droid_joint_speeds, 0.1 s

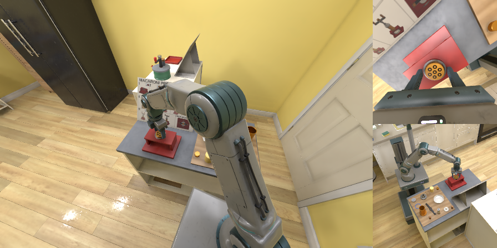R joints -55 34 7 89 -5 57 89, 335 487 918, 0 0 -100, -42 -91 0, 63. Torso joints 455. Camera -4 181 1465, 62 26 -74, 39 -92 0

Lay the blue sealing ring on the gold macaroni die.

[0.06, -0.26, 0.01, 0.01, 0.04, 0.24, -0.07, 0.43, 0.001]
